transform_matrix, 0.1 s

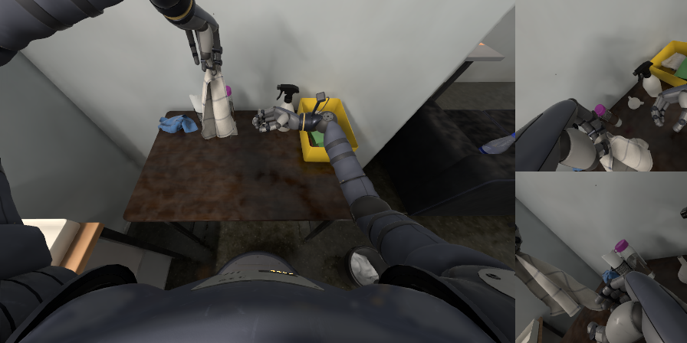R 574 -7 889, -45 88 -15, 89 46 0, 28, tips 15 25 124, 21 69 125, 4 68 125, -12 69 122, -28 71 109. L 561 109 1080, 0 0 -100, -99 17 0, 0, tips 16 -43 122, 21 -57 124, 4 -57 125, -12 -53 122, -28 -55 110. Base. Head 0 57. Camera 120 0 1301, 54 0 -84, 0 -100 0
right matrix: -0.070 0.888 -0.453 0.574 0.137 0.459 0.878 -0.007 0.988 0.000 -0.154 0.889; gripper: 0.028; thumb: 0.015 0.025 0.124; index: 0.021 0.069 0.125; middle: 0.004 0.068 0.125; ring: -0.012 0.069 0.122; little: -0.028 0.071 0.109
left matrix: -0.171 -0.985 -0.002 0.561 -0.985 0.171 -0.003 0.109 0.003 0.002 -1.000 1.080; gripper: 0.000; thumb: 0.016 -0.043 0.122; index: 0.021 -0.057 0.124; middle: 0.004 -0.057 0.125; ring: -0.012 -0.053 0.122; little: -0.028 -0.055 0.110
base: 0.000 0.000 0.000
head: 0.002 1.001

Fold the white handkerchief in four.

right matrix: -0.073 0.866 -0.495 0.576 0.126 0.500 0.857 0.019 0.989 0.000 -0.145 0.896; ring: -0.013 0.069 0.122
left thumb: 0.016 -0.049 0.120; index: 0.021 -0.052 0.123; middle: 0.004 -0.055 0.124
